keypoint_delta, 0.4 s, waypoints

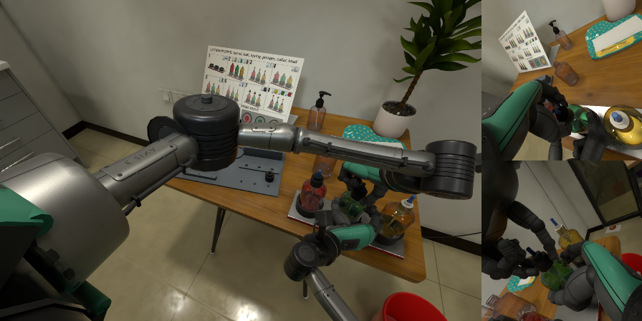R 256 467 294, 34 26 91, 94 0 -35, 54, tips 15 8 124, 24 77 125, 7 79 125, -10 43 56, -22 42 51. L 250 414 298, -3 100 2, 17 2 -98, 27, tips 14 -22 124, 24 -65 125, 7 -63 125, -10 -40 66, -22 -39 59. Base. Head 27 39. Camera 1304, -4 71 71, 100 5 0

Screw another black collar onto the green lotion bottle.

R500500500514500495487500505t501514499i500494500m500494499r500499500l500500500 L499501501488499503514500495t501498500i500501500m500503500r500500500l500500499 B500500500
